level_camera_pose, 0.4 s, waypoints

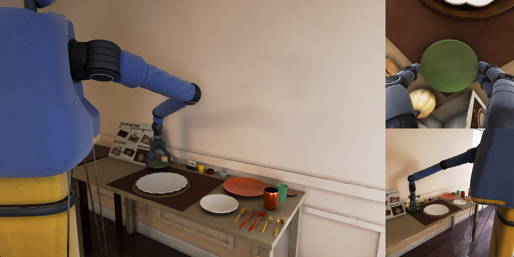R -242 633 1806, 0 100 0, -96 0 -28, 129, tips 0 -78 177, 15 73 178, -15 74 179. Base. Camera 676, 0 21 98, 100 0 0
R439658701500600500404500472129t500500500i500500500m500500500 B500500500

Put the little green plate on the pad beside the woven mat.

R440662701500600501404500472114t500508502i500492501m500496501
